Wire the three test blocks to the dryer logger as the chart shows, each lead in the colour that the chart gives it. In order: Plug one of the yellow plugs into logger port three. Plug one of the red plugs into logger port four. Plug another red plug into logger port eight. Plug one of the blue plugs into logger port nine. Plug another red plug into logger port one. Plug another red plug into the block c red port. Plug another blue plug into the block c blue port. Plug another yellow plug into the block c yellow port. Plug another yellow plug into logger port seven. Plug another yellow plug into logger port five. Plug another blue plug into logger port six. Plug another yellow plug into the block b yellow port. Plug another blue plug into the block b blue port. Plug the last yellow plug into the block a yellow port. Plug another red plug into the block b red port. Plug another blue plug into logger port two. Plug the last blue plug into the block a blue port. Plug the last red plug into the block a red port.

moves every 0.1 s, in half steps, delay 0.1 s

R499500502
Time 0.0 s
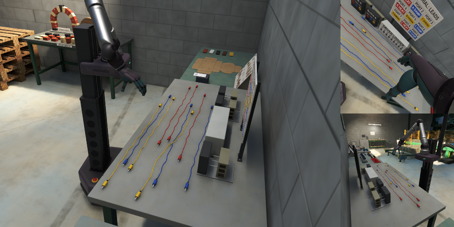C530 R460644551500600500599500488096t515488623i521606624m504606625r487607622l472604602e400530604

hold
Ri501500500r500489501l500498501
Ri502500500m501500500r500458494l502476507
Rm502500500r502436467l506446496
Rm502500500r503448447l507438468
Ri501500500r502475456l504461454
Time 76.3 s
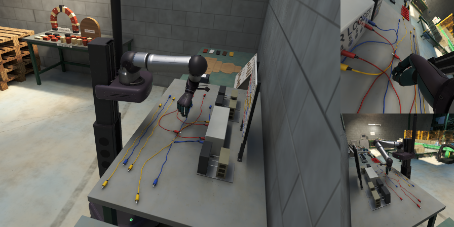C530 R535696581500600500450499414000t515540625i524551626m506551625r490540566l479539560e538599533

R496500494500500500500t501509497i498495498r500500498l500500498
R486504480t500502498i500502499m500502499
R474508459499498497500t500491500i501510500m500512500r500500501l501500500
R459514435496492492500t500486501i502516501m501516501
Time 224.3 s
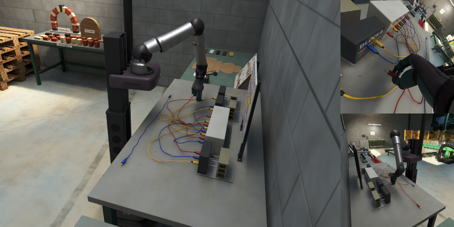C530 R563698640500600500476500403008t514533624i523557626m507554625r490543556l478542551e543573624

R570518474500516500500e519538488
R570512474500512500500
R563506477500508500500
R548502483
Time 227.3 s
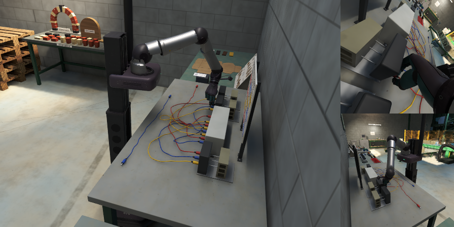C530 R584699634501600500467500405021t513528624i523565626m506563626r490543557l478541551e547581620

R423446528500492500500i500501500m500501500r500499503l501498504e469432515
R396450544500470500500r500501505l500499504
R377462557500448500500i500499500l501499504
R371476561500430500500l500501503
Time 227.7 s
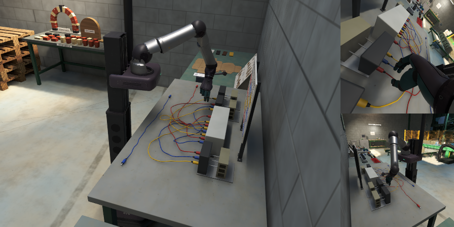C530 R570692640501600500477500403026t515527624i523567626m506567626r490541562l478539557e541569624

R375486563499420502500r500500502l500500502
R382494561499414502500l500500501
R387498558499412502500
R392500556500412500500r500499501
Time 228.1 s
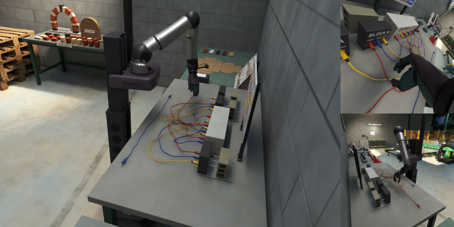C530 R550689651500600500524500403025t515527624i523566625m506567626r490541565l478539560e532561634

R392500556502412501500e441478566
R391500558500412500500
R387502558500412500500
R386510560500416500500
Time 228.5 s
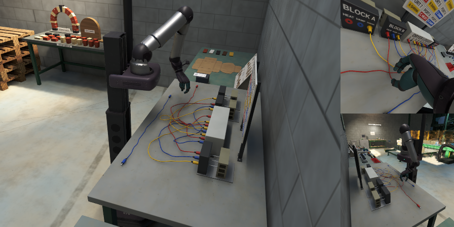C530 R534690659500600500565500424025t515527624i523566625m506567626r490540566l478539560e524559643

R387522558502424501500
R405540550502438501500
R428554537502454501500
R457558519500474500500
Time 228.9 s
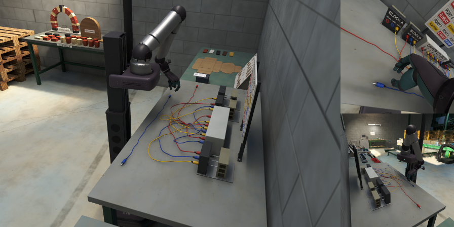C530 R514694670500600500593500464025t515527624i523566625m506567626r490540566l478539560e514564658

R480552508500488500500
R494534500
hold
hold
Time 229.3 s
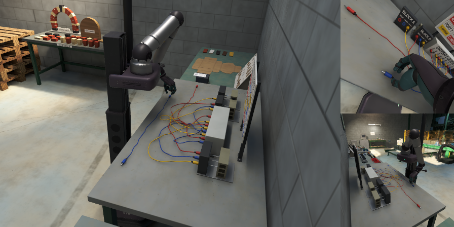C530 R510702672500600500596500472025t515527624i523566625m506567626r490540566l478539560e514570663

hold
hold
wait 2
R501512498
R503526499
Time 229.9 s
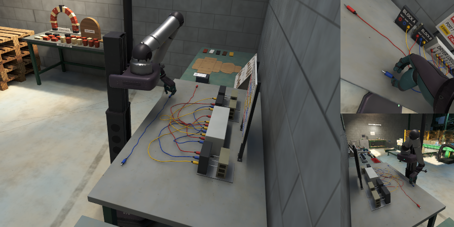C530 R510703672500600500596500472025t515527624i523566625m506567626r490540566l478539560e514571663

R503534499
R501534498
R501526498
R499518497
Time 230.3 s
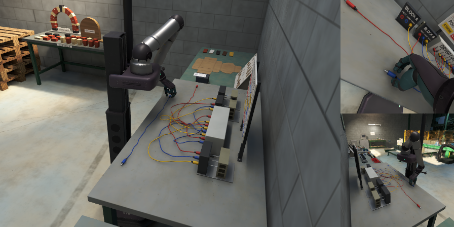C530 R511708672500600500596500472025t515527624i523566625m506567626r490540566l478539560e514575665

hold
hold
hold
Rt500504500i500496500m500495500
hold
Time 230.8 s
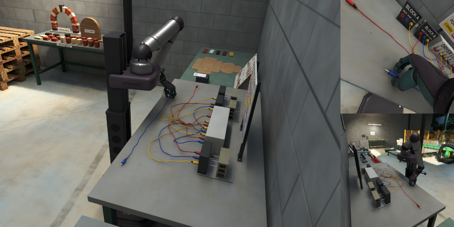C530 R511710672500600500596500472024t515527624i523565625m506566625r490540566l478539560e514577666

Ri500496500m500495500
Rt500504500i500496500m500495500
Rt500504500i500496500m500495500
Rt500504500i500496500m500495500
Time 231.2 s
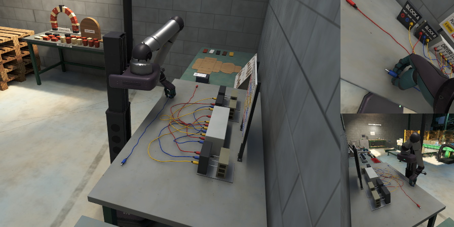C530 R510710672500600500596500472014t515530624i523560625m506559625r490540566l478539560e514577666

Rt500505500i500495500m500495500
Rt501506500i500495500m500495500
Rt501501500i500501500m500495500
Rt501507498i500498499m500498499
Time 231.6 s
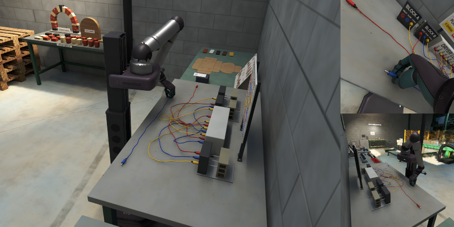C530 R510710672500600501596500472010t515531625i524557626m506554626r490540566l478539560e514577666

Rt501514496i499495498m500496497r500500498l501501498
Rt502520493i498491497m500494496r500500497
R499498497m499493496l501500497
R499492497t502519494i498490497m499492496r500500497l500500497
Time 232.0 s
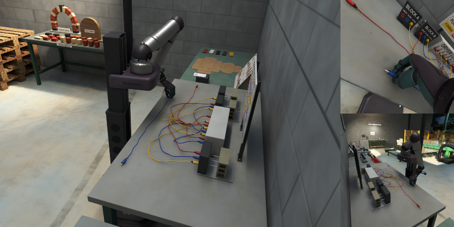C530 R510710672500600500596500472008t515533624i523558626m507555625r490540563l479540557e514577666

R499480497r500500497
R498468499l500500498
R499456496500502500500t502519494m499491496r500500497l501501498
R502446488500508500500
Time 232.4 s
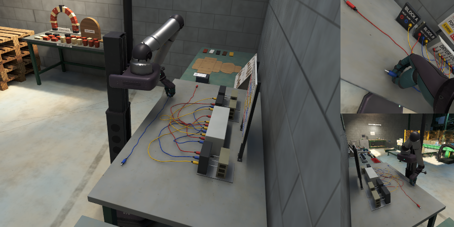C530 R510706672500600500596500472008t515533625i524557626m506554625r491540561l479540555e514575665

R512440470500518500500r500501497l500501498
R523440446500530500500
R536450415500544500500r499501498l500500498
R547466387500558500500
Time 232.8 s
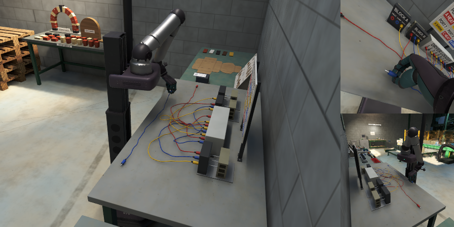C530 R514696665500600501590500457008t514533625i524557626m505554626r490541558l479541552e516563656

R555484367498570499500
R559496360498580499500r500501499l500501499
R560502358500584500500
R559504360500586500500
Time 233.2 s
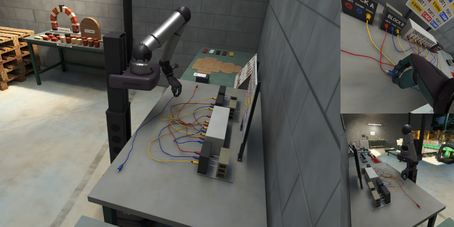C530 R524694642500600500563500422008t514533625i524557626m505554626r490542556l478541551e525560642

R557506359500588500500r500502499
R560506358500588500500
R560506356500584500500
R560506356500578500500
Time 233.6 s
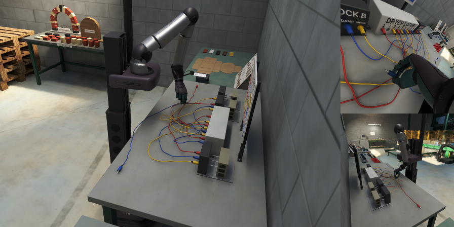C530 R535695618500600501516501401008t514533625i524557626m505554626r490543556l478542551e534559624

R556506363498568499500
R549504377500554500500
R539504399500536500500e510504429
R527502427500520500500
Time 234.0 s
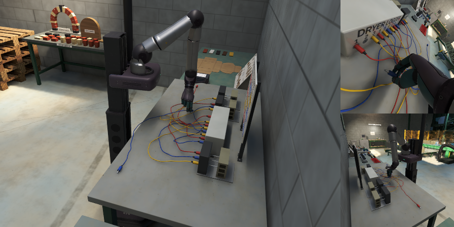C530 R544696596500600501482501402008t514533625i524557626m505554626r490543556l478542551e538559606

R518500453
hold
hold
R499500497
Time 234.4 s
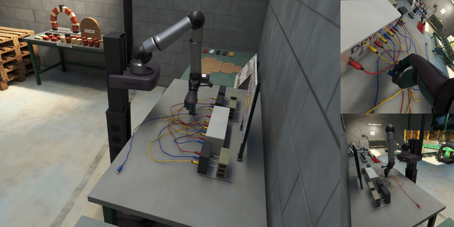C530 R546696591500600500478500402008t514533625i524557626m505554626r490543556l478542551e538559603

hold
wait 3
R516504491500506500500
R535512485500510500500
R559516476500514500500
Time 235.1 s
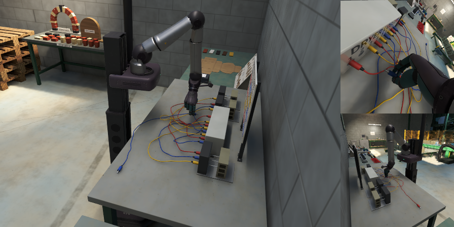C530 R548697590500600500477500403008t514533625i524557626m505554626r490543556l478542551e539560602

R570518474500512500500
R570512474500510500500
R563508477
R548504483
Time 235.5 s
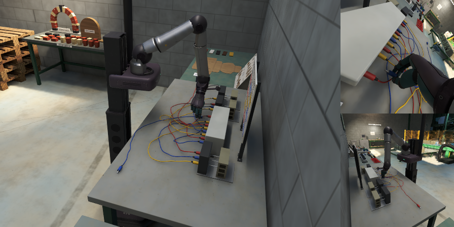C530 R560700586500600500470500405008t514533625i524557626m505554626r490543556l478542551e542565597

R534500486
R527500490
R520498492
R512498496
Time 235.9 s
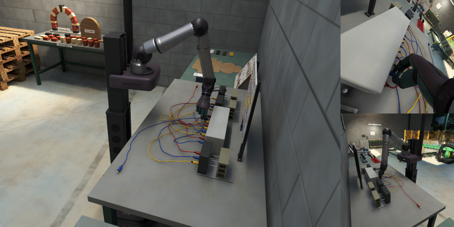C530 R566700584500600500470500405008t514533625i524557626m505554626r490543556l478542551e543567595

R505498498
hold
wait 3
R503500497t503522493i498489496m500490495
R510500495t503522492i498488496
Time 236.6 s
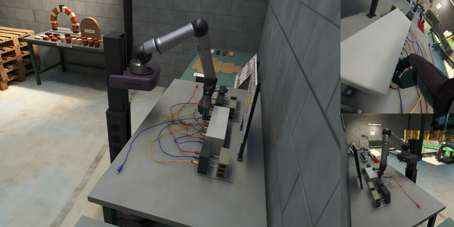C530 R567700584500600500470500405008t514533625i524557626m505554626r490543556l478542551e543567595

R515498494m500489495
R518496496t503522492
R520496496
R520496496
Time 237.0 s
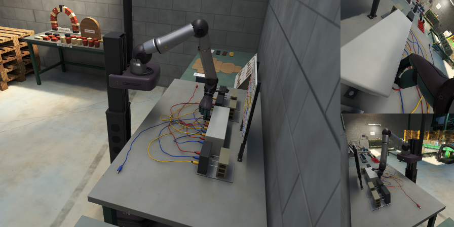C530 R569700583499600500469500405008t514534625i524557626m506554626r490543556l478542551e544568594

R525496496
R527494496
R527496496
hold
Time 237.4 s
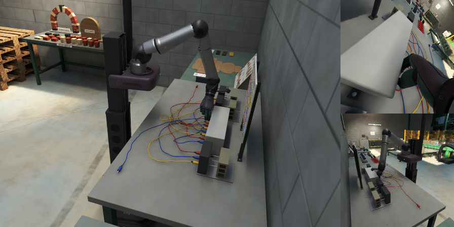C530 R571700583498600500469499405008t513534625i524557626m506555626r490543556l478542551e544569594

R518496498499500496500
hold
hold
hold
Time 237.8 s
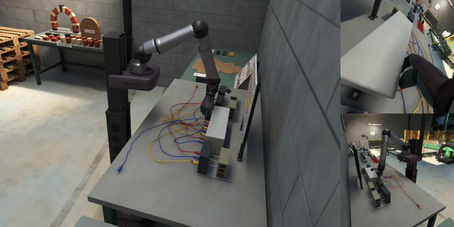C530 R571700583499600499468499405008t512534624i524557626m506555626r490543556l478542551e544569594

R504498501t502512497i499493498m500494497
R493500502t501500500i500499500m500499500
R490502503t500498500i500502500m500502500
R490500503t500496500i499504500m500504500
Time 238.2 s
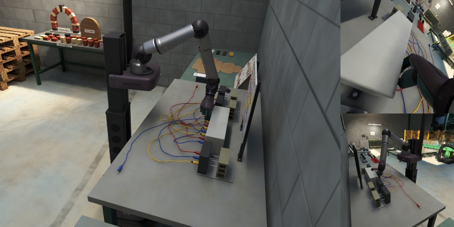C530 R571700583500600499469499405011t513532625i524559627m506556627r490543556l478542551e544569594

R486490504t500491499i500510499m500513499r500499502l500499501
R475478504t501492499i500510498m500513498r500496504l501497503
R452458498t502497500i500505499m500508499r500499505l500498505e473452504
R426446487500502500500t502501500m501501500r500499503e462436500
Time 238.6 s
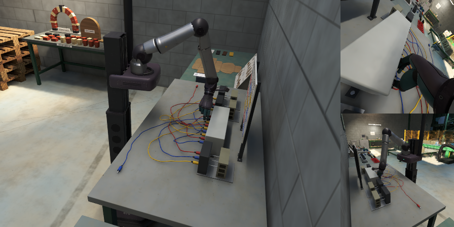C530 R568698584500600499469500405028t513525624i524568625m506568625r490541558l479540553e543567594

R401446457500512500500i500498500r500500506l500500502e454432486
R381458427500522500500t501502500l501500502
R373476401502532501500i500499500m500499500r500499505
R373488389502538501500l500500502
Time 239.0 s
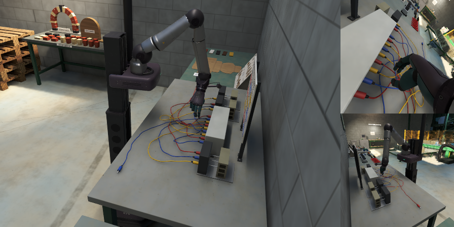C530 R549690574501600500460500409025t515527624i524567625m507567625r490540565l479539557e534554590

R376496381499544502500l500500502
R377498379499548502500
R377498379500552500500l500500502
R375500378500554500500
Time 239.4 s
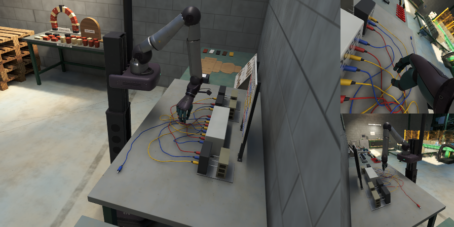C530 R528689553500600500436500423025t515527624i524566625m506566625r490540566l479539559e528551578

R375500378500556500500
R375500378499558502500e453504410
R377500379500560500500
R377500379500560500500
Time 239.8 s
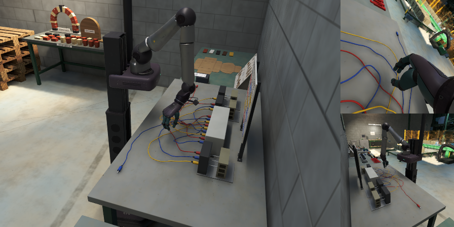C530 R510689535500600500416500445025t515527624i524566625m506566625r490540566l478539560e522551566

R377500379500558500500
R375500378499558502500
R377500379499556502500
R377498379500554500500
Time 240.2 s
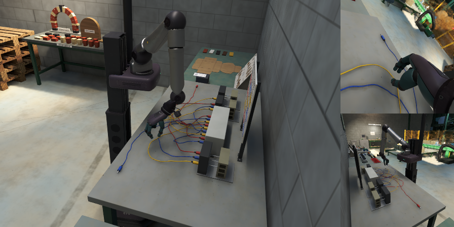C530 R487690511500600500402500481025t515527624i524566625m506566625r490540566l478539560e506554544

R376500381498552499500
R376500381498548499500e415540428
R379510384498542499500
R387520391500536500500
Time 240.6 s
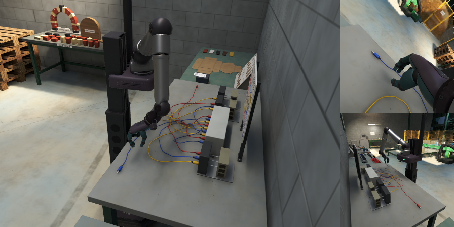C530 R466690490500600500401500510025t515527624i524566625m506566625r490540566l478539560e491561531

R409542414500528500500e423574435
R434560439500520500500e437576444
R462560468497512501500
R484548486
